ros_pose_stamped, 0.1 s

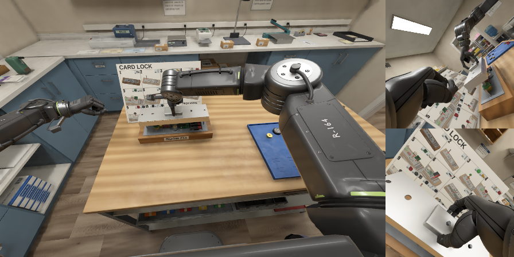R 602 40 155, 0 1 -100, 100 2 0, 44, tips 12 12 104, 20 68 105, 5 69 105, -9 36 47, -18 36 42. L 598 321 170, 29 -62 -73, -24 69 -68, 0, tips 29 -54 85, 17 -35 54, 4 -34 54, -8 -32 49, -19 -32 46. Base. Head -5 48. Camera 135 -4 547, 66 -6 -75, -9 -100 0
right_pose: {position: {x: 0.6024, y: 0.0402, z: 0.1555}, orientation: {x: -0.702, y: -0.713, z: -0.002, w: 0.005}}
right_gripper: {position: 0.0443}
right_thumb: {thumb_x: 0.0124, thumb_y: 0.0116, thumb_z: 0.1045}
right_index: {index_x: 0.0198, index_y: 0.0684, index_z: 0.1054}
right_middle: {middle_x: 0.0054, middle_y: 0.0686, middle_z: 0.1053}
right_ring: {ring_x: -0.0086, ring_y: 0.0362, ring_z: 0.0471}
right_little: {little_x: -0.0183, little_y: 0.0356, little_z: 0.0424}
left_pose: {position: {x: 0.5980, y: 0.3210, z: 0.1701}, orientation: {x: -0.169, y: 0.915, z: -0.355, w: 0.094}}
left_gripper: {position: 0.0000}
left_thumb: {thumb_x: 0.0294, thumb_y: -0.0545, thumb_z: 0.0855}
left_index: {index_x: 0.0169, index_y: -0.0347, index_z: 0.0536}
left_middle: {middle_x: 0.0044, middle_y: -0.0340, middle_z: 0.0537}
left_ring: {ring_x: -0.0082, ring_y: -0.0318, ring_z: 0.0492}
left_little: {little_x: -0.0187, little_y: -0.0317, little_z: 0.0460}
base: {forward: 0.0000, left: 0.0000, turn_left: 0.000}
head: {pan: -0.086, tilt: 0.838}

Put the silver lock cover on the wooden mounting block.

right_pose: {position: {x: 0.6027, y: 0.0395, z: 0.1536}, orientation: {x: -0.702, y: -0.713, z: -0.003, w: 0.005}}
right_gripper: {position: 0.0296}
right_thumb: {thumb_x: 0.0145, thumb_y: 0.0364, thumb_z: 0.0986}
right_index: {index_x: 0.0188, index_y: 0.0553, index_z: 0.1035}
right_middle: {middle_x: 0.0046, middle_y: 0.0553, middle_z: 0.1024}
right_ring: {ring_x: -0.0087, ring_y: 0.0364, ring_z: 0.0471}
right_little: {little_x: -0.0180, little_y: 0.0357, little_z: 0.0422}
left_pose: {position: {x: 0.5976, y: 0.3209, z: 0.1704}, orientation: {x: -0.169, y: 0.915, z: -0.355, w: 0.094}}
left_thumb: {thumb_x: 0.0290, thumb_y: -0.0552, thumb_z: 0.0854}
left_index: {index_x: 0.0169, index_y: -0.0347, index_z: 0.0534}
left_middle: {middle_x: 0.0044, middle_y: -0.0340, middle_z: 0.0536}
left_ring: {ring_x: -0.0084, ring_y: -0.0320, ring_z: 0.0497}
left_little: {little_x: -0.0183, little_y: -0.0312, little_z: 0.0459}
base: {forward: 0.0000, left: 0.0001, turn_left: 0.000}
